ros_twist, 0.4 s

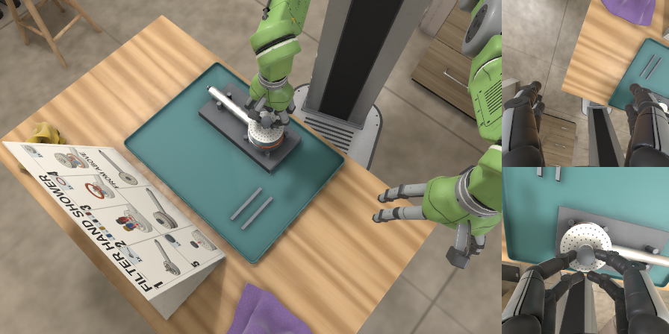R 432 -150 109, 0 0 -100, -12 -99 0, 22, tips 18 -18 146, 18 20 147, -18 9 143, -18 -10 143. L 632 188 294, 0 0 -100, 0 -100 0, 126, tips 18 74 147, 18 -74 147, -18 -74 147, -18 74 147. Base. Camera 869 -19 887, -35 -15 -92, -37 93 -1

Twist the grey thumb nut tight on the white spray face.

right_twist: {linear: {x: 0.022, y: 0.028, z: 0.002}, angular: {x: -0.01, y: 0.01, z: -2.19}}
right_gripper: {position: 0.006}
right_thumb: {thumb_x: 0.000, thumb_y: 0.009, thumb_z: -0.004}
right_index: {index_x: 0.000, index_y: -0.015, index_z: -0.007}
right_middle: {middle_x: 0.000, middle_y: -0.009, middle_z: -0.005}
right_ring: {ring_x: 0.000, ring_y: 0.010, ring_z: -0.005}
left_twist: {linear: {x: 0.000, y: 0.000, z: 0.000}, angular: {x: 0.00, y: 0.00, z: 0.00}}
left_gripper: {position: 0.126}
left_thumb: {thumb_x: 0.000, thumb_y: 0.000, thumb_z: 0.000}
left_index: {index_x: 0.000, index_y: 0.000, index_z: 0.000}
left_middle: {middle_x: 0.000, middle_y: 0.000, middle_z: 0.000}
left_ring: {ring_x: 0.000, ring_y: 0.000, ring_z: 0.000}
cmd_vel: {linear: {x: 0.000, y: 0.000}, angular: {z: 0.000}}
